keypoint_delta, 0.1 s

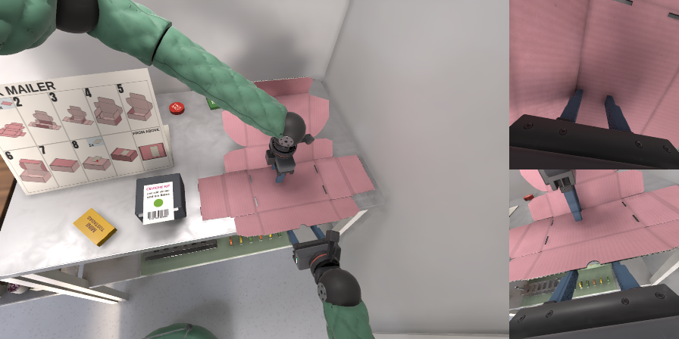R 179 685 245, -18 53 83, 98 0 21, 61. L 114 674 429, 0 100 0, 21 0 -98, 41. Base. Camera 689, 5 84 55, 100 -6 0

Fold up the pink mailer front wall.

R498468513496501498505501500 L499510499500500499500500499 B500500500
